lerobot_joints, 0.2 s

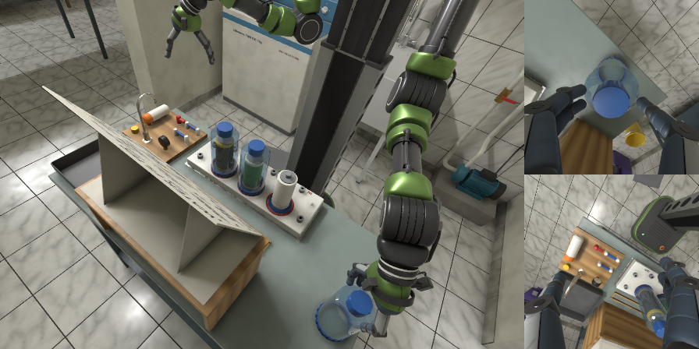R joints 36 -19 134 -10 -76 -165, 319 -419 305, 0 0 -100, -61 79 0, 126, tips 0 -75 145, 12 74 146, -12 74 146. L joints 17 19 71 -16 -53 -155, 619 405 185, 0 -1 -100, 80 60 0, 70, tips 0 44 145, 12 -43 147, -12 -43 146. Torso joints 844. Base. Camera 907 275 750, -57 -32 -76, -60 79 12
{"right_j1.pos": 36.3, "right_j2.pos": -18.8, "right_j3.pos": 133.8, "right_j4.pos": -10.5, "right_j5.pos": -76.3, "right_j6.pos": -165.2, "right_grip.pos": 100, "right_thumb_x.pos": 0.0, "right_thumb_y.pos": -75.2, "right_thumb_z.pos": 145.2, "right_index_x.pos": 11.5, "right_index_y.pos": 73.8, "right_index_z.pos": 146.2, "right_middle_x.pos": -11.5, "right_middle_y.pos": 73.8, "right_middle_z.pos": 146.2, "left_j1.pos": 16.6, "left_j2.pos": 19.1, "left_j3.pos": 71.4, "left_j4.pos": -15.6, "left_j5.pos": -53.3, "left_j6.pos": -154.6, "left_grip.pos": 56, "left_thumb_x.pos": 0.0, "left_thumb_y.pos": 44.2, "left_thumb_z.pos": 145.0, "left_index_x.pos": 11.5, "left_index_y.pos": -43.0, "left_index_z.pos": 146.6, "left_middle_x.pos": -11.5, "left_middle_y.pos": -43.3, "left_middle_z.pos": 146.3, "t1.pos": 843.5, "forward.pos": 0.0, "left.pos": 0.0, "turn_left.pos": 0.0}

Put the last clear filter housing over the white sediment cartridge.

{"right_j1.pos": 36.3, "right_j2.pos": -18.8, "right_j3.pos": 133.8, "right_j4.pos": -10.5, "right_j5.pos": -76.3, "right_j6.pos": -165.2, "right_grip.pos": 100, "right_thumb_x.pos": 0.0, "right_thumb_y.pos": -75.2, "right_thumb_z.pos": 145.2, "right_index_x.pos": 11.5, "right_index_y.pos": 73.7, "right_index_z.pos": 146.3, "right_middle_x.pos": -11.5, "right_middle_y.pos": 73.7, "right_middle_z.pos": 146.3, "left_j1.pos": 16.9, "left_j2.pos": 19.4, "left_j3.pos": 70.7, "left_j4.pos": -15.5, "left_j5.pos": -52.8, "left_j6.pos": -154.8, "left_grip.pos": 51, "left_thumb_x.pos": 0.0, "left_thumb_y.pos": 39.2, "left_thumb_z.pos": 145.0, "left_index_x.pos": 11.5, "left_index_y.pos": -39.0, "left_index_z.pos": 146.6, "left_middle_x.pos": -11.5, "left_middle_y.pos": -39.3, "left_middle_z.pos": 146.3, "t1.pos": 843.5, "forward.pos": 0.0, "left.pos": -0.1, "turn_left.pos": 0.0}
